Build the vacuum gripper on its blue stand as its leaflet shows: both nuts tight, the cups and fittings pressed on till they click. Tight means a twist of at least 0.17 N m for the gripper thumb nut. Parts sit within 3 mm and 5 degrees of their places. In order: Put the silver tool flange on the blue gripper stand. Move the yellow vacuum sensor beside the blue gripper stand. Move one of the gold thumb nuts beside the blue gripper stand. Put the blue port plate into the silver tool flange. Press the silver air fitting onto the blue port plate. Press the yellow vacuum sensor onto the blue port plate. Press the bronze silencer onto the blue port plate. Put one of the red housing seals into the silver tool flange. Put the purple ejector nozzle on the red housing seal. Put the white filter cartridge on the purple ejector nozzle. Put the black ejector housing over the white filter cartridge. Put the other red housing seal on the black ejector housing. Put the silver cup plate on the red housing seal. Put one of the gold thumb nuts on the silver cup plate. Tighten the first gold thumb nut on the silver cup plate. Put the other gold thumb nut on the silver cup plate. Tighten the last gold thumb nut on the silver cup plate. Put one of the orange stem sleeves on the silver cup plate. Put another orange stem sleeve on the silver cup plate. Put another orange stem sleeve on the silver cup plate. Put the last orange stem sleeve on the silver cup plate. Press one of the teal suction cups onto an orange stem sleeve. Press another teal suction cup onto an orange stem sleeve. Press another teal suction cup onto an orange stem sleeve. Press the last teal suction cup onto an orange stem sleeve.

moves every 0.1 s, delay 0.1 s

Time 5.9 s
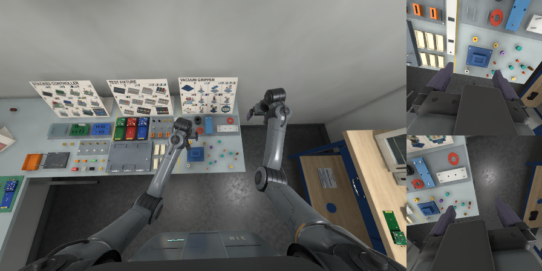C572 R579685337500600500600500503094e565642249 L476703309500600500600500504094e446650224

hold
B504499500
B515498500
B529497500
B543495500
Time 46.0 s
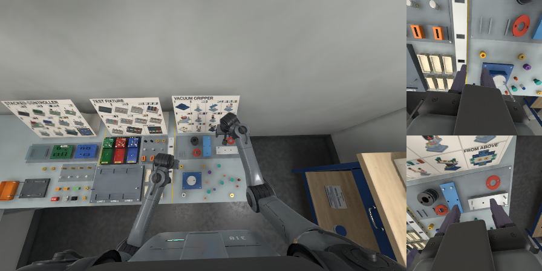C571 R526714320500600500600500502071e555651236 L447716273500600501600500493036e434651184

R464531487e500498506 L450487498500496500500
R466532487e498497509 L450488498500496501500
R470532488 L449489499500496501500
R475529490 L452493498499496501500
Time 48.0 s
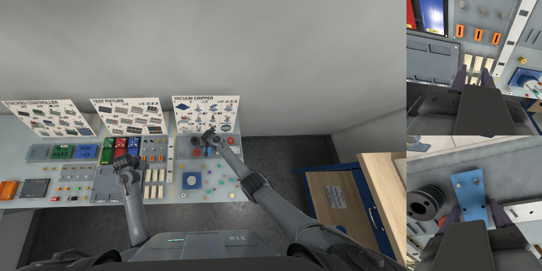C571 R506746312500600500600500502071e549646246 L409712272500600501600500503036e446652188

hold
hold
hold
hold
hold
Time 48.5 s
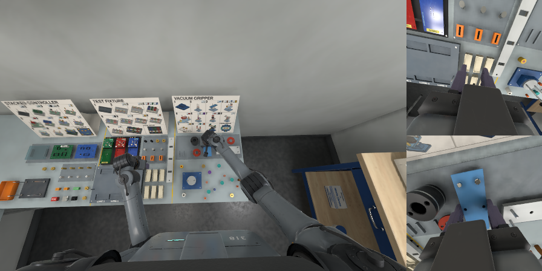C571 R506745312500600500600500502056e549646246 L410712272500600501600500503036e446652188

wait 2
R500494500
R499487499
R497480495
R495474489
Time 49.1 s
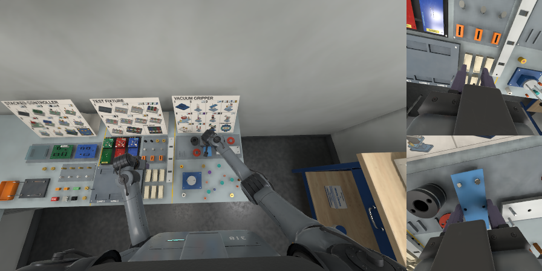C571 R506740311500600500600500502056e551648242 L410712272500600501600500503036e446652188

R491470478
R488469471
R485471466
R483473464
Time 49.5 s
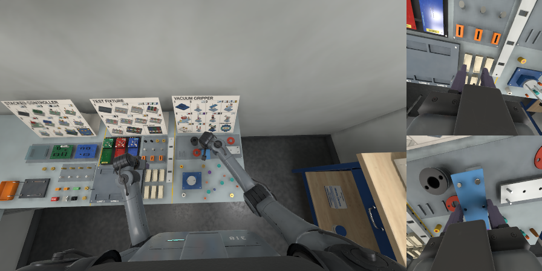C571 R502729301500600500600500502056e554652228 L410712272500600501600500503036e446652188

R482474461
R482475459
R483477459
R482478460
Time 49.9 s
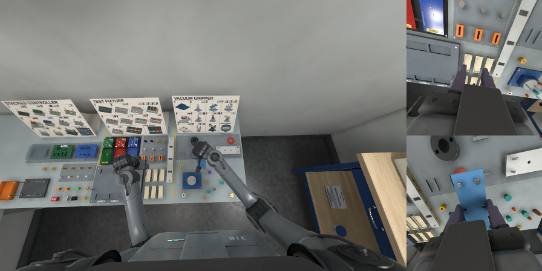C571 R493716281500600501600500502056e556654216 L410712272500600501600500503036e446652188

R481479460
R482481460
R484484462
R484487466
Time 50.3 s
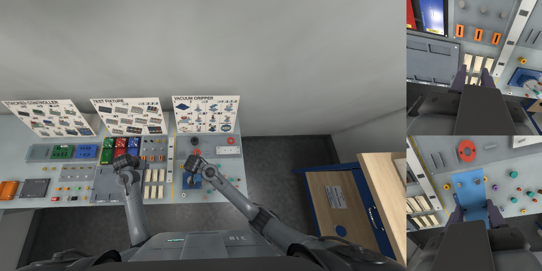C571 R486708265500600500600500502056e558655210 L410712272500600501600500503036e446652188

R486494470
R489501475
R493509484
R497514494
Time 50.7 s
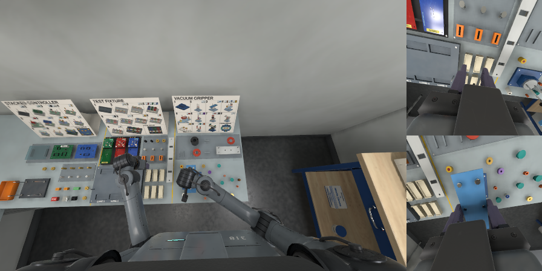C571 R480707253500600500600500502056e559655209 L410712272500600501600500503036e446652188

R499513499
R499509500500499500500
R499504500
R500501500
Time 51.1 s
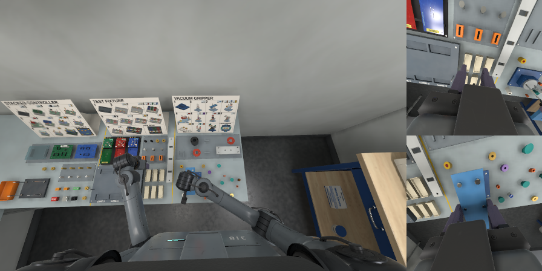C571 R480712252500600500600500503056e559655210 L409712272500600501600500503036e446652188

hold
hold
R500501501
R499504501
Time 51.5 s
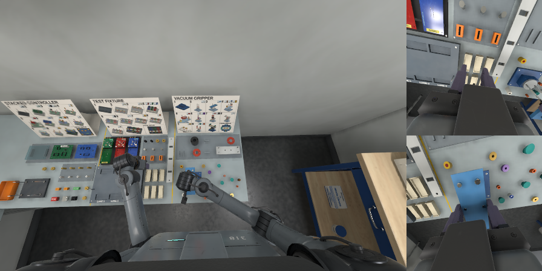C571 R480713252500600500600500503056e560655210 L409712272500600501600500503036e446652188

R499504501
R499504500
R500504500
R500503500
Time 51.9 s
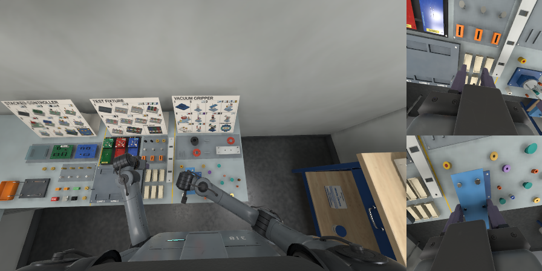C571 R480715252500600500600500503056e559655211 L410712272500600501600500503036e446652188

hold
hold
hold
R500503500
R500508500
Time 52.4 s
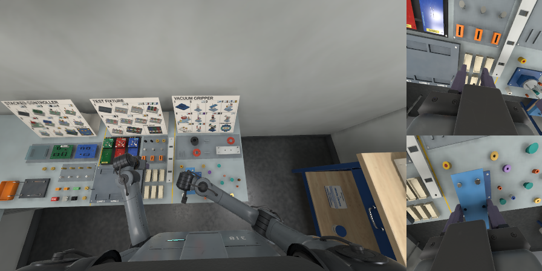C571 R480716252500600500600500503056e559655211 L410712272500600501600500503036e446652188

R500513500
R500516500
R500520500
R500523500
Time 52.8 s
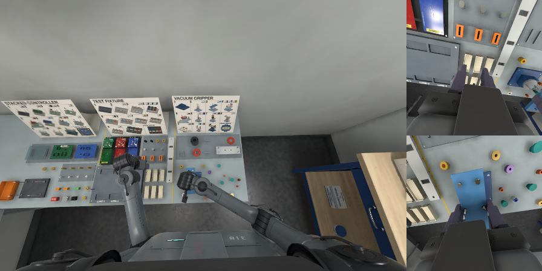C571 R480722252500600500600500503056e559655213 L410712272500600501600500503036e446652188

R499523500
R499520500e498499508
R499516499e499499507
R500513500e499500504
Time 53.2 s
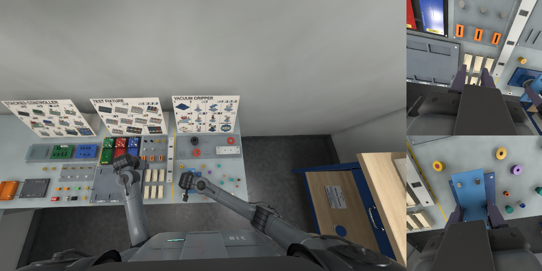C571 R479733252500600500600500503056e558654216 L410712272500600501600500503036e446652188

R500509500e499500502
R500506500e499500501
Re500500501
hold
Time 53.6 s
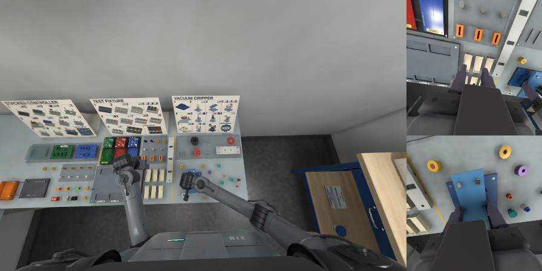C571 R479736252500600500600500503056e558654217 L410712272500600501600500503036e446652188

hold
R500502500500500500515
R500502500500500500512
hold
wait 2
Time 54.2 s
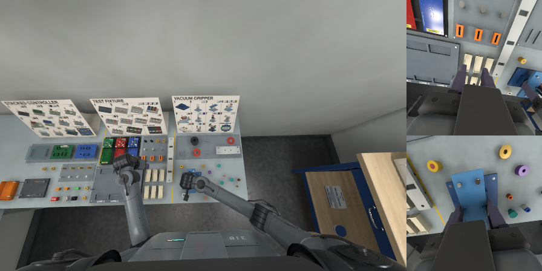C571 R479736252500600500600500503065e558654217 L410712272500600501600500503036e446652188

hold
R500499500
R500493500
R500486500
R500479500
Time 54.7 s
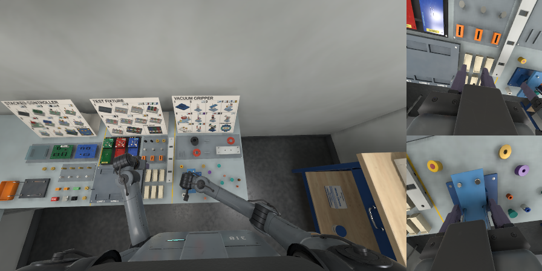C571 R479734252500600500600500503068e559654216 L409712272500600501600500503036e446652188

R500473500
R500465500
R500460500500501500500
R502464499500503500500
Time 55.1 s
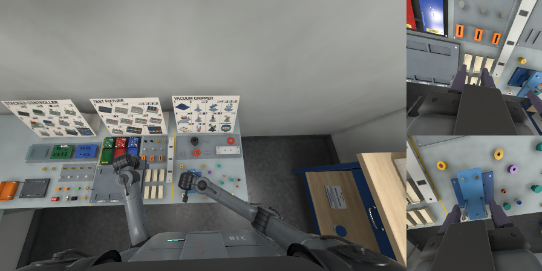C571 R479720252500600500600500503068e560655212 L410712272500600501600500503036e446652188

R507472497499506500463
R517485493499510499500
R526497490500513499500
R532508488500516500500
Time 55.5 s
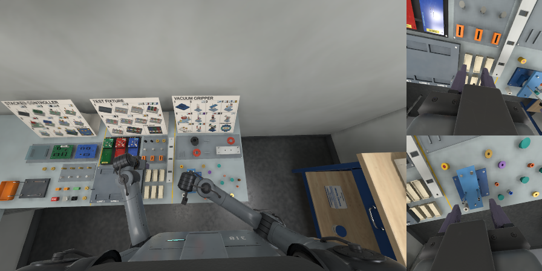C571 R486711249500600500599500488049e565654206 L409712272500600501600500503036e446652188

R534515489500517500500
R534520489500517499500
R533522489500517500500
R533524488500517500500
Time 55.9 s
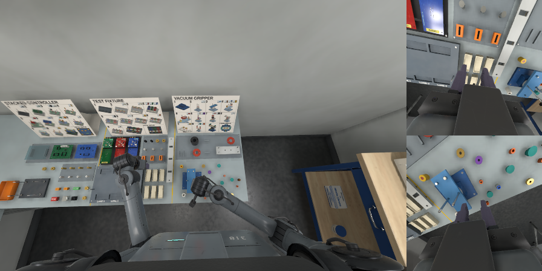C571 R500717245500600500594500466031e579652200 L409712272500600501600500503036e446652188

R532526488500517500500
R529528490500517500500
R525528492500517500500
R519527493501515500500e508496495
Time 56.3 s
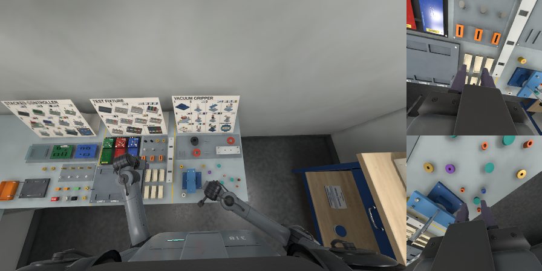C571 R513729240500600499582500443031e587649193 L410712272500600501600500503036e446652188

R512525495501512500500e504498499
R506520498500507500500e498500500
R501513499e496501501
R500506500e498501501
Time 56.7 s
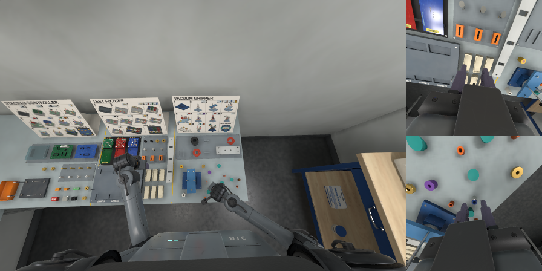C571 R518739238500600500572500431031e587648193 L409712272500600501600500503036e446652188

R500502500e499501500
hold
hold
hold
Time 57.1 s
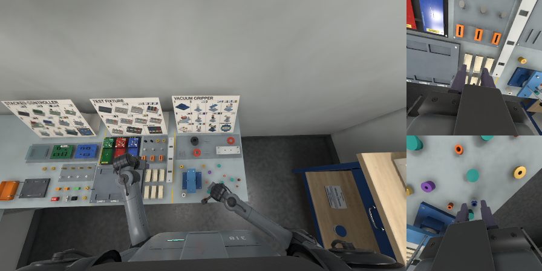C571 R518740238500600500572500431031e587648193 L409712272500600501600500503036e446652188

hold
R500508500
R500515500
R499515501
R499512500
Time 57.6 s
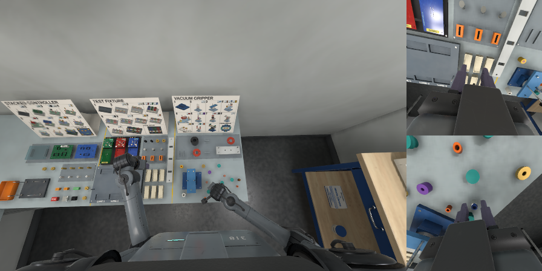C571 R518745238500600500572500431031e585649194 L409712272500600501600500503036e446652188

R500507500
hold
hold
R500500500500500500476
hold
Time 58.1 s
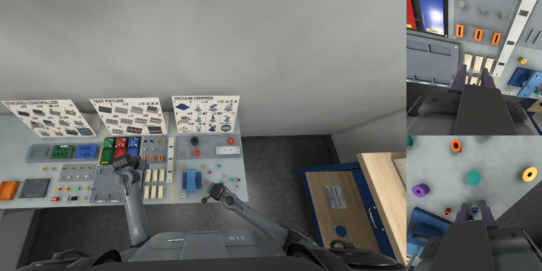C571 R518747238500600500572500431031e584650194 L409712272500600501600500503036e446652188

hold
hold
hold
hold
